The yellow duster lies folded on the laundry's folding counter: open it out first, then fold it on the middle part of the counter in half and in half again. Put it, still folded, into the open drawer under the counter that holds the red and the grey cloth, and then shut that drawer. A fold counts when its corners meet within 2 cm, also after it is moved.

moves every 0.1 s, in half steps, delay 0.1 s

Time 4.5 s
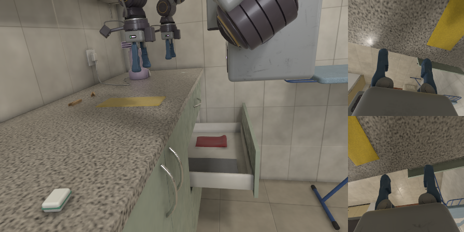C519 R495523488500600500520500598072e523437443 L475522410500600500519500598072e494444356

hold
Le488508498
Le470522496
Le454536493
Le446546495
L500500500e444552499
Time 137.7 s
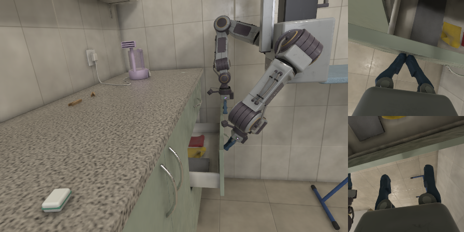C519 R562606547500600500520500598072e565494568 L544630486440579512520500598000e552569422

L380498525504500520500
L382498525506500520500
L386498523506500520500
L402498521504500518500
L422498515504500514500
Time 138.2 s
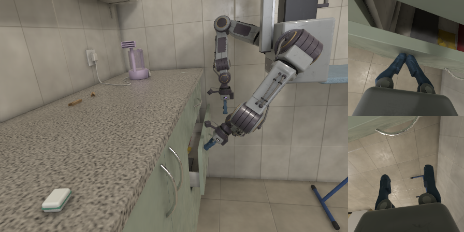C519 R562606547500600500520500598072e565494568 L521630490430570514520500598000e553569423

L450498509502500508500
hold
L488498502
hold
hold
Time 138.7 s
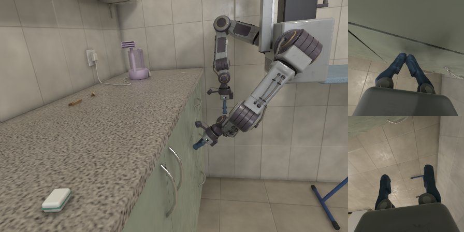C519 R562606547500600500520500598072e565494568 L513630492426566515520500598000e552569425

hold
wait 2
L498500502
L494500502
L490500504
L488500502
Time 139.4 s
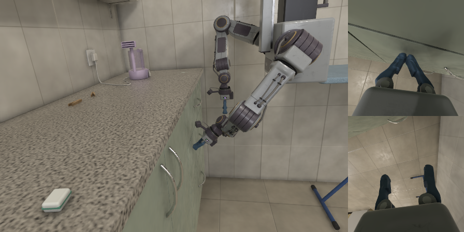C519 R562606547500600500520500598072e565494568 L512630492426566515520500598000e552569425

L488500502
L488500502
L488500502
L486500502
L486500502
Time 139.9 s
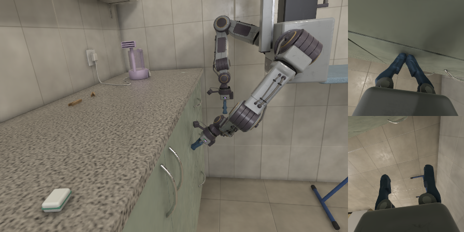C519 R562606547500600500520500598072e565494568 L511630492427566515520500598000e552569425

L482500504
L496498502
L496498500
hold
hold
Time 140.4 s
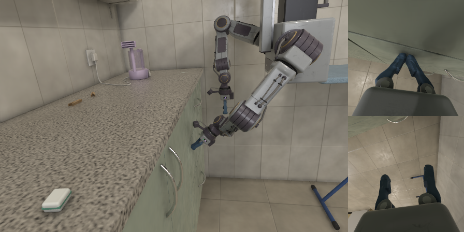C519 R562606547500600500520500598072e565494568 L511630492427566515520500598000e552569425

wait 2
L516494494500500502540
L538488486500500502540
L572480475500500500540
L594478467500500500540
L594480467500500498540
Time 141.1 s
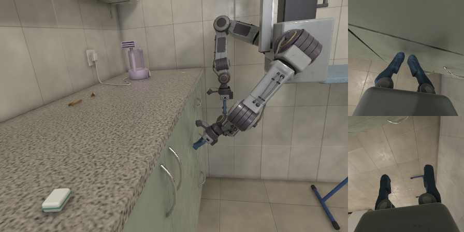C519 R562606547500600500520500598072e565494568 L519627490426566515520499598020e549566423

L576484471498500498540
L548490479498498498540
L526496488498498500534
hold
L504500498
